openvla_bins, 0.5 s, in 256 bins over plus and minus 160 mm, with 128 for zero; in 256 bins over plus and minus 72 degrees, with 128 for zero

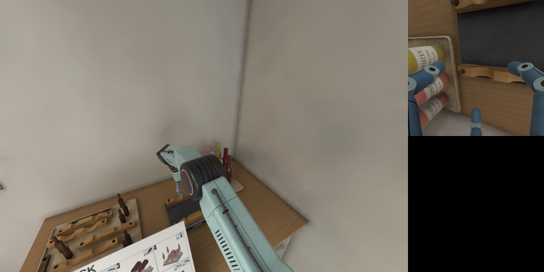R -82 279 836, 39 76 52, -92 28 27, 104, tips 0 -60 147, 52 30 147, -52 30 147. Base. Camera 743, 0 -90 -44

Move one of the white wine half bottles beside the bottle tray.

147 121 124 110 94 73 188 128 128 128 128 128 128 128 128 128 128 128 128
